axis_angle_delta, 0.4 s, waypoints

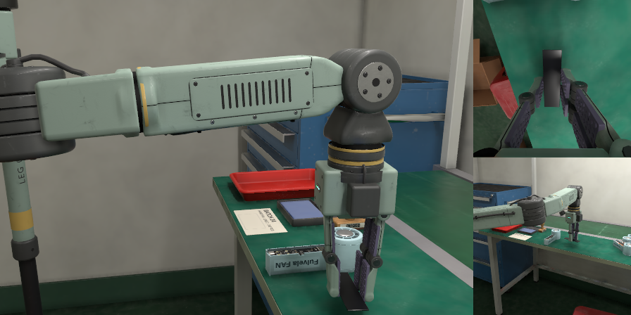R 833 130 798, 0 0 -100, 80 60 0, 24. Camera 1022 -392 1088, -55 80 -24, 83 56 0

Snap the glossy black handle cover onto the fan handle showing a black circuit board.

position: -2.8 1.7 3.4; rotation: 0.00 -0.01 -1.00 29.2; gripper: 1.9
